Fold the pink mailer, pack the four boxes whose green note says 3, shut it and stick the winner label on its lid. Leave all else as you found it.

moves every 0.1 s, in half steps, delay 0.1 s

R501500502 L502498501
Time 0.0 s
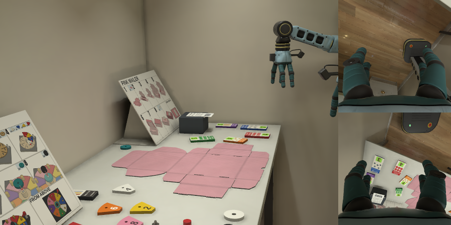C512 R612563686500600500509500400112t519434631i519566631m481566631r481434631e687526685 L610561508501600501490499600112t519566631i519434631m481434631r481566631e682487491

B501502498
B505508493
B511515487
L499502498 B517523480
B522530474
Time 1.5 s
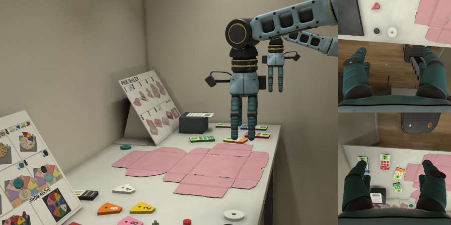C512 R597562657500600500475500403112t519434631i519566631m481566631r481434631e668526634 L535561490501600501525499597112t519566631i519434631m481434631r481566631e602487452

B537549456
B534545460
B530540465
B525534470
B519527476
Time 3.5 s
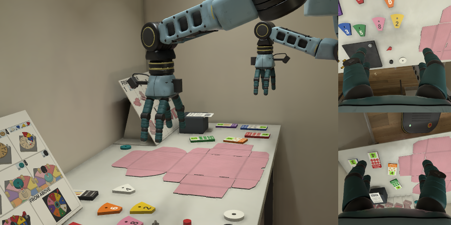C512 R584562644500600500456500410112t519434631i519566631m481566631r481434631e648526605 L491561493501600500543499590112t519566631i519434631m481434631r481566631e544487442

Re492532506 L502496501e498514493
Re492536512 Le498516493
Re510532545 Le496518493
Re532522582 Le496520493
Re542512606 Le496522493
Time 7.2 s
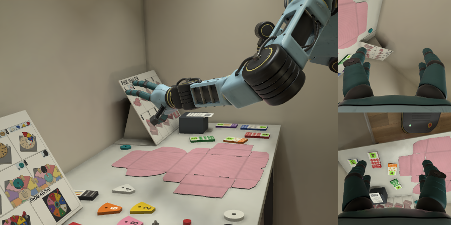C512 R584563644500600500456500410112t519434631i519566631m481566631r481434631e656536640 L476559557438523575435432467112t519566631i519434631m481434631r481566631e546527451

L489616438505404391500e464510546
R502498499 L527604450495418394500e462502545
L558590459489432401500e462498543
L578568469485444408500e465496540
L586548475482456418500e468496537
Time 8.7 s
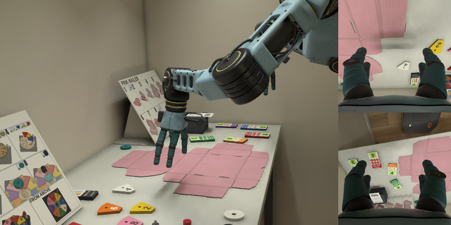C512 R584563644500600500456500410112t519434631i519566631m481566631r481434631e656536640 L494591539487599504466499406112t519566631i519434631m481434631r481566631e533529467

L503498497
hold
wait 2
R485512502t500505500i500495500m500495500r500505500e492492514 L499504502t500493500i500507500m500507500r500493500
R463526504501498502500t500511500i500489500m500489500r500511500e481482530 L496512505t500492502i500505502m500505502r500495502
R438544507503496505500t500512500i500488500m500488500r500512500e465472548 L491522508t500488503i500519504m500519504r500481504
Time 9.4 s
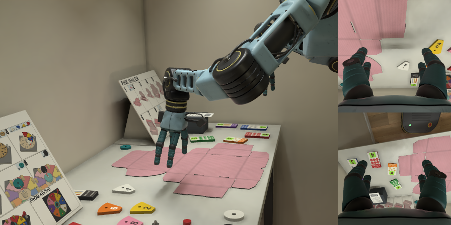C512 R583564644500600500456500410110t519437631i519563631m481563631r481437631e656535641 L494591539487599504466499406109t519562631i519437631m481437631r481563631e533528467

R418558509502496507500t500511500i500489500m500489500r500511500e452474551 L486528511t500493499i500508499m500508499r500492499
R407566512502496509500t500511500i500489500m500489500r500511500e437494531 L484532512t500493498i500507498m500507498r500493498
R404570516502496509500t500511500i500489500m500489500r500511500 L483534514t500494498i500504497m500504497r500496497
R404572514504496509500t500511500i500489500m500489500r500511500 L483534514t500490500i500508499m500508499r500492499
R406574514504496509500t500511500i500489500m500489500r500511500 L485532514t500489500i500511500m500511500r500490500
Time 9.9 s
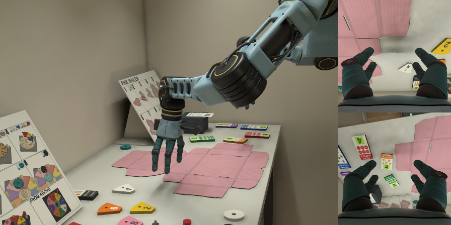C512 R564577647497600501459500409074t519456631i519546632m481546632r481454632e644533648 L491598542487599504466499406083t519549631i519450631m481450631r481550631e533531472

R406574514505494510500t500511500i500489500m500489500r500511500 L488526511t500489500i500512500m500512500r500489500
R406572514505494510500t500512500i500489500m500489500r500511500 L491520508t500489500i500511500m500511500r500489500
R405572512505494512500t500512500i500489500m500489500r500511500 L497512503t500489500i500511500m500511500r500489500
R405570510t500513499i500488499m500488499r500512499 Lt500488500i500512500m500512500r500488500
R412564508504496509500t500506499i500487499m500487499r500513499 Lt500488500i500512500m500512500r500488500
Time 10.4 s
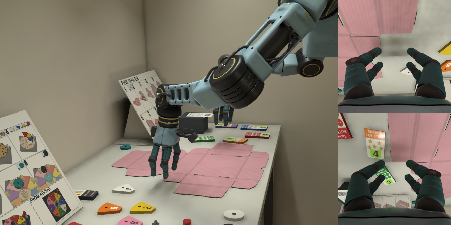C512 R543594651491600503462500407040t519474632i519530632m481530632r481470632e627538644 L488603544487599504466499406049t519531632i519466631m481466631r481534631e533533476

R423554507504496507500t500506500i500494500m500494500r500506500 Lt500489500i500513500m500513500r500488500
R446538505504496507500i500495500m500495500r500505500 Lt500494500i500506500m500506500r500489500
R466522503t500502499i500496499m500496499r500504499 Lt500496500i500506500m500506500r500494500
Rt500508497i500487496m500487496r500513496 Lt500496499i500505499m500505499r500496499
R496502499t500503499i500497499m500497499r500503499 Lt500493498i500510497m500510497r500492497
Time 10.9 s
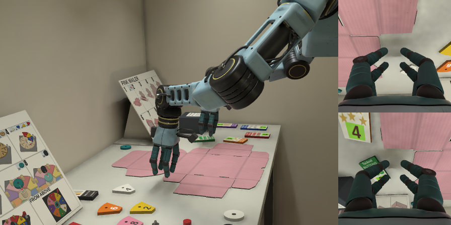C512 R529604652488599505465500406021t519482630i519519631m481519631r481481631e613539639 L488604544487599504466499406023t519519631i519479631m481479631r481520632e533533476

Rt500505499i500493498m500493498r500507498 Lt500500499i500502500m500502500r500498500
Rt500496502i500504502m500504502r500496502 Lt500502500
Lt500503501
hold
hold
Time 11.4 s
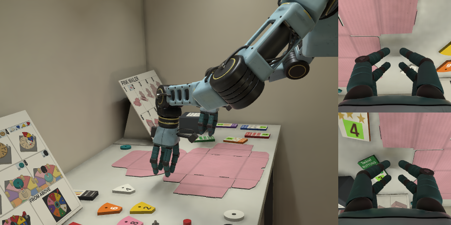C512 R529604652487599505465500406017t519483631i519516631m481516631r481484631e612539639 L488603544487599504466499406019t519518631i519483631m481483631r481517631e533533476

hold
R504498499
hold
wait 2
R500518494 L502518494
R498538491 L502538492
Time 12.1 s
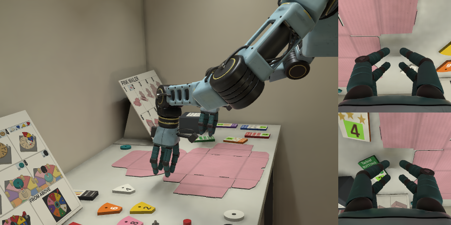C512 R529604652487599505465500406019t519482631i519517631m481517631r481483631e613539639 L488603544487599504466499406019t519518631i519482631m481482631r481518631e533533476

R501552488 L505552489
R505550489 L509548490
R516536488 L517534486
R527518485 L528518481
R541504474 L539508472
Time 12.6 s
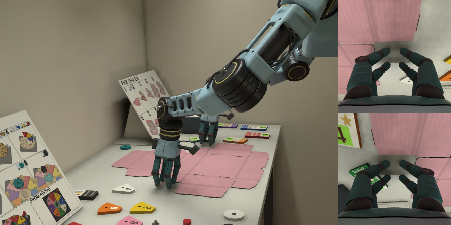C512 R530613650487599505465500406019t519482631i519517631m481517631r481483631e611541636 L489613542487599504466499406019t519518631i519482631m481482631r481518631e535535477

R552502463 L553506461
R560502453i500501500 L560506453
R561502449t500499500 L563506450i500498500
R554498451 L553502453
R545490461t500493500i500507500m500506500r500494500 L544492463t500504501i500496501m500497500r500502500
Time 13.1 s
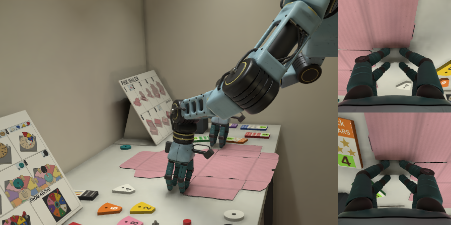C512 R540613643486599506465500406019t518482631i519517631m481517631r481483631e623543636 L500613534486599505466500406018t518517631i519483631m481482631r481518631e539534467

R527466464t500492500i500509500m500507500r500493500 L530462477504498499500i500496501
R512444460499498498500t500495500i500506500 L525432493508496500500t500506501i500493501m500495500r500505500
R505448435497496495500t500490500i500511500m500512500r500488500e496506486 L541426504516488501500t500503500i500496500
R502464409496494493500t500495500i500505500m500507500r500493500e483516472 L562440510523482500500t500504500i500496500m500495500r500505500
R504484387496494491500t500485500i500515500m500516500r500484500 L580466513531476501500m500496500r500504500
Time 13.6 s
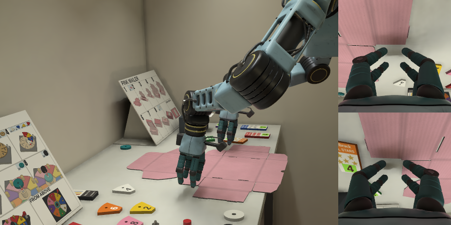C512 R546606633487599505466500406037t518473631i519526631m481526631r481474631e629544636 L507604530486599509469504405030t518523632i519477632m481478631r481522631e541529457

R507492377497492489500t500495500i500505500m500505500r500495500 L585484515534474499500t500504500i500496500m500495500r500505500
R508498373497492489500t500486500i500515500m500515500r500485500 L589494516535472500500t500504500i500496500m500496500r500505500
R505500374496492491500t500495500i500506500m500506500r500494500 L591494518535474500500t500504500i500496500m500496500r500504500
R507502377496494491500t500485500i500516500m500516500r500484500 L592494521537474500500t500505500i500495500m500495500r500505500
R507504383496494491500t500485500i500517500m500517500r500484500 L592494521537474500500r500504500
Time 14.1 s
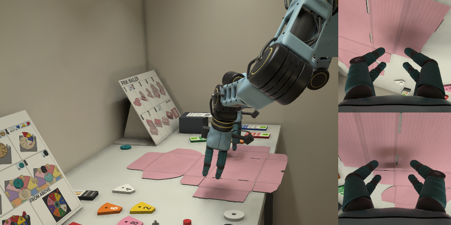C512 R547605607495600502471501404068t518457631i519541631m481542631r481458631e624549627 L525600534481594529487527404040t518528632i519472632m481472631r481528631e550526446

R507502406496494493500 L592494521538474499500t500505500i500494500m500494500r500506500
R505500435m500508499r500492499 L592492521535474500500t500504500
R504500466 L590492520535472500500t500506500i500494500m500494500r500506500
L589494522535472500500i500495500m500495500r500505500
R503500497 L589494522537472500500t500506500i500494500m500494500r500506500
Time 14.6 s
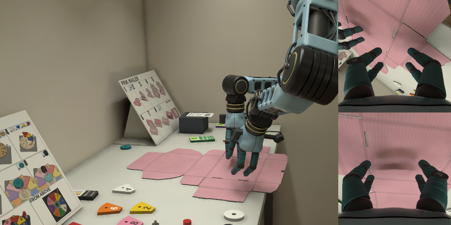C512 R548605588499600501474500403099t518443631i519558631m481558631r481443631e619551618 L544598538473583549506552415054t518535632i519465632m481465631r481535631e563526441

L593494525537474502500t500505500i500494500m500494500r500506500
L591494523537474502500t500505500i500494500m500494500r500506500
L590494520535472502500t500506499i500494499m500494499r500506499e653492518
L589494518535472502500t500506499i500493499m500493499r500507499e658480529
L589498518533472501500m500495500r500505500e636478535
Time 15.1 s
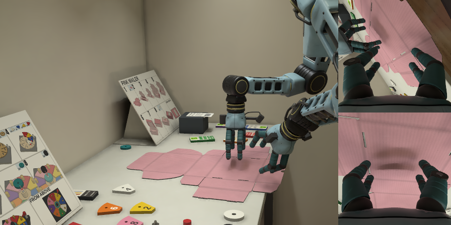C512 R548605587499600500474500403099t518443631i519558631m481558631r481442631e619551618 L563597543461567563522573435070t518543632i519457631m481457631r481543631e591528441

L585500516531476501500i500497500e587488530
L576498518529480502500t500501500e532504520
L554494514522486502500e501512511
L531494509514490502500
L513496504508496500500
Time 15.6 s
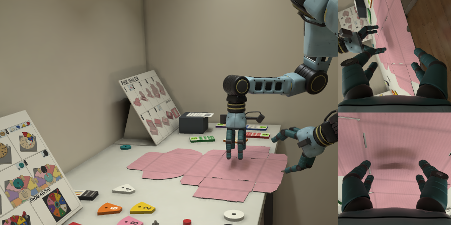C512 R548605588499600500474500403099t518443631i519558631m481558631r481442631e619551618 L580596547449553568530585457080t518548631i519452631m481452631r481548631e608526446

L506498502
hold
hold
hold
hold
hold
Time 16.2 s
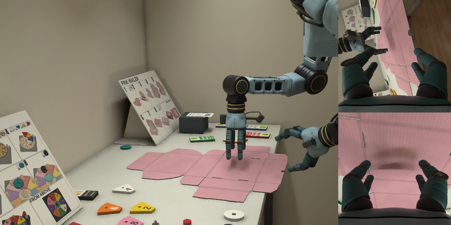C512 R548605587499600500474500403099t518443631i519558631m481558631r481442631e619551618 L582596547447550569531587461080t518548631i519452631m481452631r481548631e608527446

R500500500 L499502502
hold
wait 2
R499518510 L499520504
R497536518 L497544510
R496550520501500498500 L493572517
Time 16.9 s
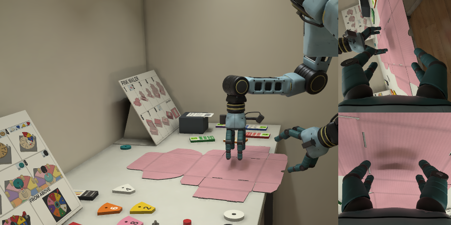C512 R548606588499600500474500403099t518443631i519558631m481558631r481442631e619551618 L582597548447550569531587461080t518548631i519452631m481452631r481548631e607528447

R497552516 L486584521
R499542510 L470570525498502499500
R501528504 L457542527
R501516502 L455510524
L463488520499500498500
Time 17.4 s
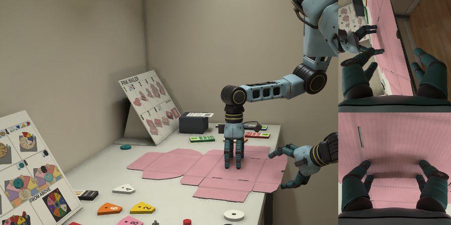C512 R547614591500600500474500403100t519442631i519559631m481559631r481442631e618551618 L577611552447549569530587461080t518548631i519452631m481452631r481548631e603537455

L478472517497498497500
L497464518493496496500e552480507
L503458520492492493500e572474519
Rm500499501r500501501 L500454521490486491500e579470529
L492452521488480490500r500496500
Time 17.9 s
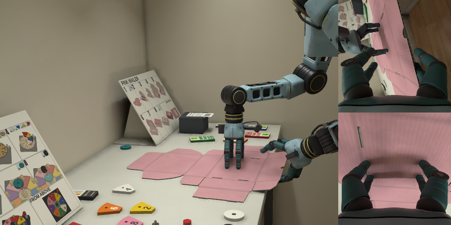C512 R547614591500600500474500403100t519442631i519558631m481558631r481442631e618551618 L573606556447553566533585459080t518548631i519452631m481452631r481551631e610536457

Rt500499500i500499500 L482454520488478490500r500493500
L469458520486476490500r500491501
L463462520487478488500r500490501
L458468521487478486500r500489501
L455474520487478486500r500488501
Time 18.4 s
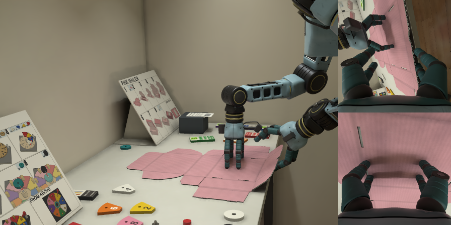C512 R547614591500600500474500403100t519442631i519558631m481558631r481441631e618551618 L570597559443563553547578458080t518548631i519452631m481452631r481554630e622532465

L451478519487478486500r500486501
L449484516488478484500r500485501
L446490513488476484500r500485502
L445494511490476485500r500485501
Rr500502500 L444500507490476485500r500486501
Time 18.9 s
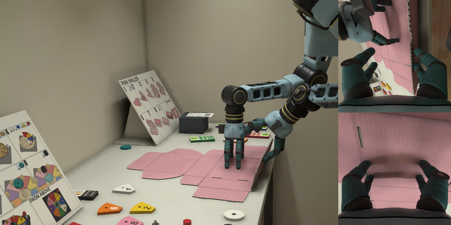C512 R547614591499600500474500403100t519442631i519558631m481558631r481442631e618551618 L560593562443573537562568461080t518548631i519452631m481452631r481551630e624536476

L444504505490478485500r500487501e477532552
R501518502i500499501 L445510503490480485500e459540540
L448516501490482483500e447544532
L449522504492486483500r500493500e441542531
L452526507492490483500r500495500e447534532
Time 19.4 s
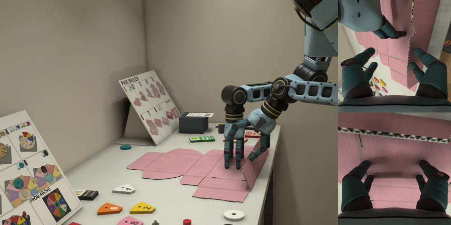C512 R547614591500600500474500403100t519442631i519558631m481559631r481442631e618551618 L549594563448582523576557468080t518548631i519452631m481452631r481543632e618542487

L462524508494494486500r500497500
L475518507495498490500r500498500
L484512504r500499500
Lr500500501
Lr500500501
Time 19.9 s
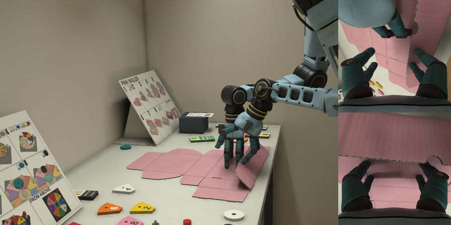C512 R547614591500600500474500403100t519442631i519558631m481558631r481442631e618551618 L543598564455588517582548469080t518548631i519452631m481452631r481543631e611547493

Lr500501501
Rm500498501 Lr500502500
Lr500502500
Rr500501501 Lr500503500
Lr500503500
Lr500503500
Rm500498500 Lr500503500
Lr500503500
Lr500503500
Lr500503500
L498504501500500500500t500494500i500505500m500505500r500496500
L505502497498500493500e488506492
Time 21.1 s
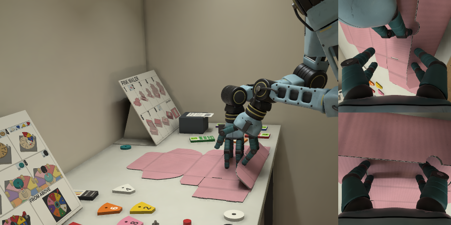C512 R547614591500600500474500403100t519442631i519558631m481558631r481442631e618551618 L543598564456588517582548469080t518548631i519452631m481452631r481548631e611547493

L515500492494500486500t500489500i500511500m500510500r500490500e480510490
L529498486490500476500t500487500i500512500m500512500r500488500e487506496
L543498481486500469500t500488500i500512500m500512500r500488500e496502505
Rr500502500 L552504478485500466500t500488500i500512500m500512500r500488500e498500501
L555512476487500467500t500496499i500506499m500506499r500494499e492504493
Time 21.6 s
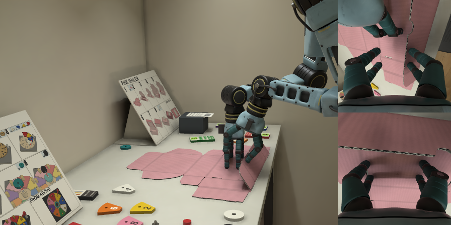C512 R547614591500600500474500403100t519442631i519558631m481558631r481442631e618551618 L548598562467593513587536467054t518535631i519465631m481465631r481536631e609548492

L553522476488500471500t500498499i500505499m500505499r500495499e495502490
L551526475489500474500t500494499i500509498m500509498r500491498
L542526479489500480500i500509499r500491499
L530520484492498485500t500493500i500509499m500509499r500491499
Rr500502501 L515512492t500493499i500509498m500509498r500491498
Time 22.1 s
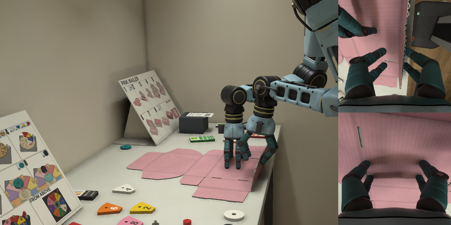C512 R547614591500600500474500403100t519442631i519558631m481558631r481442631e618551618 L560602557487599505592514465032t518525630i519477630m481476630r481524630e609548491

Rt500500499 Lt500492499i500509498m500510498r500491498
L500504500t500498501i500501502m500501502r500499502
Lt500494502i500505503m500505503r500506503
Rm500499501 Lt500497499i500505499m500505499r500494499
Rt500500501 Lt500485494i500522490m500522490r500475490
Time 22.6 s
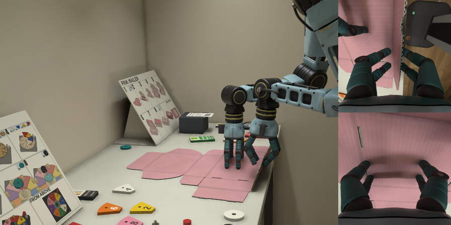C512 R547614591500600500474500403100t519442630i519558631m481558631r481442631e618551618 L562603555490599503593510465016t518517630i519485630m481485630r481519630e610548491

Lt500478488i500532479m500532479r500463479
L498500501
Lt500485492i500523485m500523485r500473483
R501516502i500498500m500498501
Rr500502501
R501512504
R503496505
R503476503
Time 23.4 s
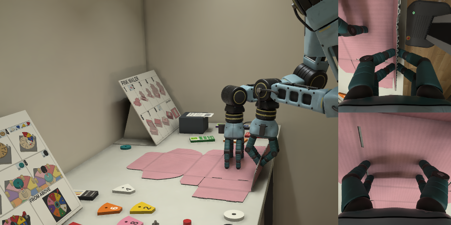C512 R547614591499600500474500403100t519442631i519558631m481558631r481442631e618551618 L562604555490599503593510465000t518509627i519496626m481496626r481508628e610548491

R503452503 L500502500
R505432504t500506500i500494500m500495500r500505500 L502504499
R514418517495502503500t500511500m500490499r500510499 L502508499
R524416532486504504500t500512500i500490500r500510499e535496529 L501510498
R541430552476506505500t500511500i500488500m500490499r500510499
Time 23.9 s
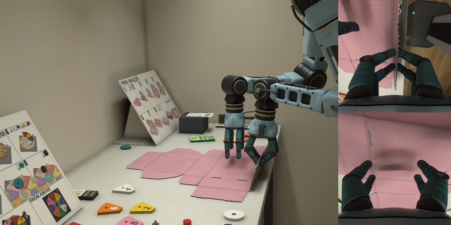C512 R548604592499600500474499403090t519448631i519553631m481553632r481448632e620550621 L562604556490599503593510465000t518509627i519496626m481496626r481508628e610548491

R554448564466508509500t500512500i500488500m500489500r500511500
R563460569461510512500t500512500i500488500m500488500r500512500
R566466565459510513500t500512500i500488500m500488500r500512500
R576472555459510513500t500512500i500488500m500488500r500512500
R586478542459508513500t500512500i500488500m500488500r500512500e625456520
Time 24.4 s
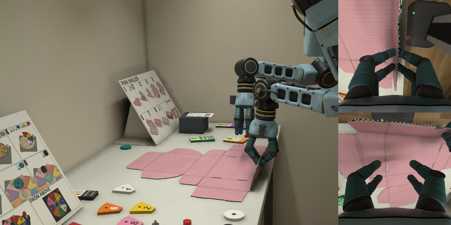C512 R559592605491597476469474409054t519466631i519537631m481536631r481464631e639547631 L562604556490599503593510465000t518509627i519496626m481496626r481508628e610548491

R601490517458506515500t500513500i500488500m500488500r500512500e635448500
R612500495460502515500t500506500i500495500m500495500r500505500e637442482
R619514477463502514500t500506500i500495500m500494500r500505500e630438467
R613528469465500513500t500506500i500495500m500494500r500505500e610442457
R588558471472500509500i500495500r500505500
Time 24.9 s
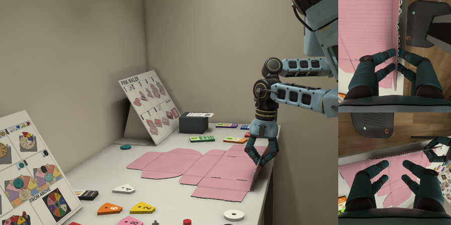C512 R581590608479583449470445422027t519481631i519524631m481523631r481477631e668536630 L562604556490599503593510465000t518509627i519496626m481496626r481508628e610548491

R553584482482500505500t500506500i500495500m500494500r500505500
R515588500t500506500i500495500m500494500r500505500
R489574518t500506500i500495500m500494500r500505500
R472544531500500500500t500506500i500495500m500494500r500505500
R463518535t500505500i500495500m500494500r500505500
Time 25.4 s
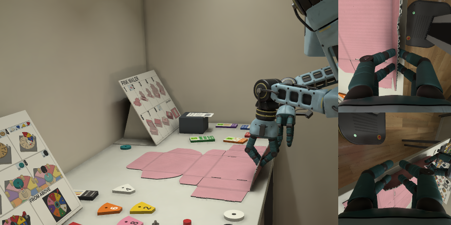C512 R592605605476574438473433431009t519491631i519516631m481514631r481485631e674534624 L562604556490599503593510465000t518509627i519496626m481496626r481508628e610548491

R457502533i500495500m500494500r500505500
R451498525i500495500m500494500r500505500
R447496516i500495500m500494500r500505500 L498508499501502498500m500522485r500473481
R446496507i500495500r500505500
R445498494i500494500
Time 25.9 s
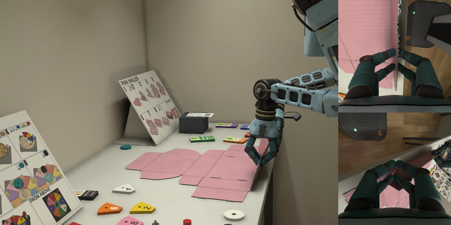C512 R583607611475574437473433431000t519495632i519510631m481506632r481492631e665539628 L562604556490599503593510465000t518509627i519496626m481496626r481509628e610548491

R445498488t500505497i500492496m500492496r500508496
R445498482t500509495i500488493m500486493r500513493
R446498478t500514492i500480488m500478487r500521488
R447498474t500524483i500464473m500464471r500536472
R451500469502498501500t500524484
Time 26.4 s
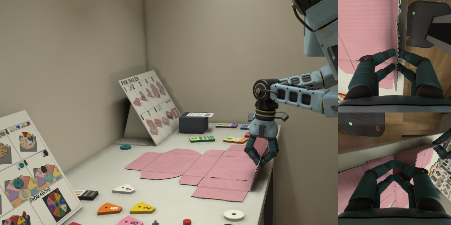C512 R571606609476574437473433431000t519497631i519507631m481504631r481494631e656543628 L562604556490599503593510465000t518509627i519496626m481496626r481509628e610548491

R454500464500494500500i500465474m500465472
R459500461500488500500
R469500456500484500500e460516488
R479500450500480500500e465514486
R493500444500480500500
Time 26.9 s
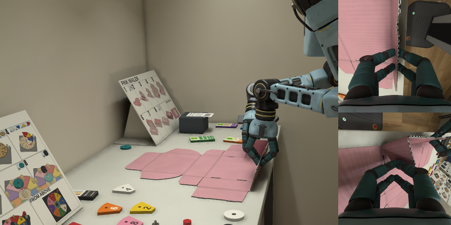C512 R562606602479574436477433429000t519498630i519507631m481503631r481494631e647547627 L562604556491599503593510465000t518509627i519496626m481496626r481509628e610548491

R504502445500480500500
R511502455500484500500
R511500468500488500500
R508500481
hold
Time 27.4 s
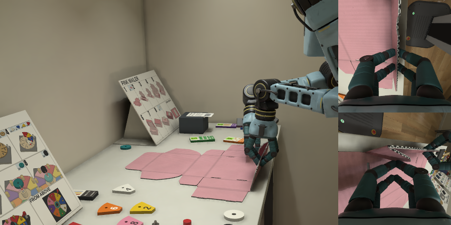C512 R562607591488574434487433427000t519498630i519507631m481503631r481494631e643549624 L562604556491600503593510465000t518509627i519496626m481496626r481509628e610548491

hold
Lm500521487r500472481
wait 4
R497500497
hold
hold
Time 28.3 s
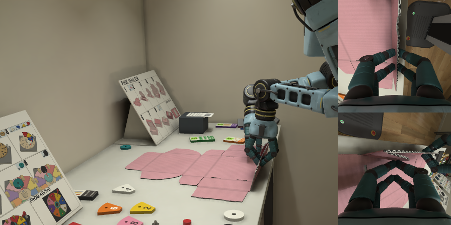C512 R563607590489574434488433427000t519498630i519507631m481503631r481494631e644549624 L562604556491600503593510465000t518509627i519496626m481496626r481509628e610548491

hold
R492500512500502500500
R486500525500506500500
R482500547500514500500
R486500561502522501500
R503500570502526501500
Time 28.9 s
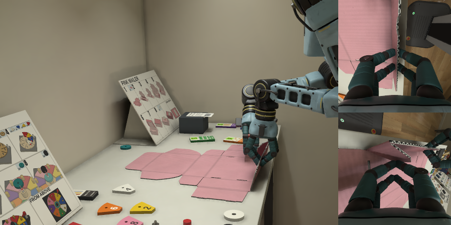C512 R561607594487574434485433427000t519498630i519507631m481503631r481494631e643549625 L562604556491600503593510465000t518509627i519496626m481496626r481509628e610548491

R522496569500524500500t500522486m500466473r500535474
R528486567498516499500t500515491i500473483m500474482r500527482
R521472564496508501500t500502497i500490494m500492494r500510494
R494454563491500504500t500483501i500514500m500518500r500485500
R463438562484494506500t500492501i500505500m500508500r500494500 L499504498
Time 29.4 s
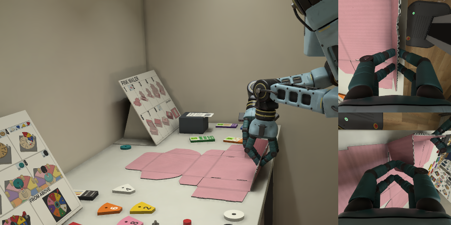C512 R564604609477574436475432431000t519496630i519507630m481504631r481494631e649545629 L562604556490599503593510465000t518509627i519496626m481496626r481509628e610548491

R437432567479490506500t500483502i500516502m500517501r500484501 L497498497504502499500
R423436569479490506500t500493501i500507501m500507501r500493501 L495492494507502496500t500486493r500471480
R411454568482490505500t500484500i500517500m500517500r500483500 L496486493512500495500
R403480561488490505500t500477500i500524500m500524500r500476500 L499480489512500495500
R409518548493490502500 L499480489511500497500
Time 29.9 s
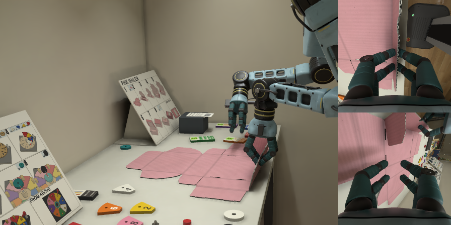C512 R552592624478563426482422440029t519477631i519522631m481522631r481478631e634544637 L561603556492599507593510465000t518509628i519496626m481496626r481508628e610547489

R424550532498492501500 L499482489509500496500
R449564504 L498488493507500496500
R467562478 L500494494505500497500
R479544456 L501500498502500501500
R484524447 L502506499498500501500
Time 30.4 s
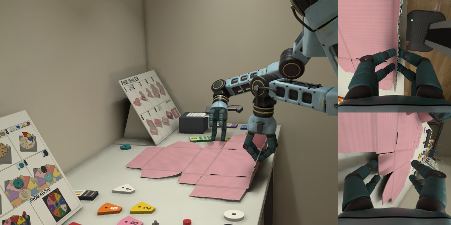C512 R536600630481559421486419443069t519457631i519542631m481542631r481458631e608539637 L561600554494599513594510466000t518509628i519496627m481496627r481508628e611547487

R491512454r500502500 L503514505493500502500
R496506465r500504500 L502520507491502504500i500524483r500472480
R500500477502502501500r500507501 L503522511491502504500i500525482
R504496480502502499500r500508501 L504520509490502505500r500471479
R500488477504506499500r500508501 L504516507i500526481m500520487r500470479
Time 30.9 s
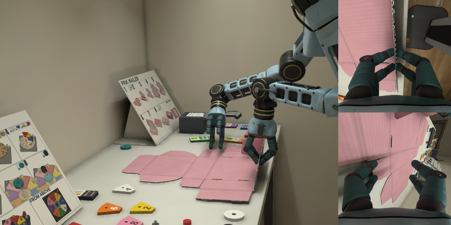C512 R533603622481561423486420441069t519457631i519542631m481543631r481452631e608541633 L561603555492599507594509466000t518507627i519494628m481497626r481509628e610547489

R495478474507510498500r500502500 L504510501495502503500i500524483m500521486r500472480
R487472467507512498500r500499500
R480470463509512496500 Li500523484
R477476458509512496500 L499510502
R474484455509510496500
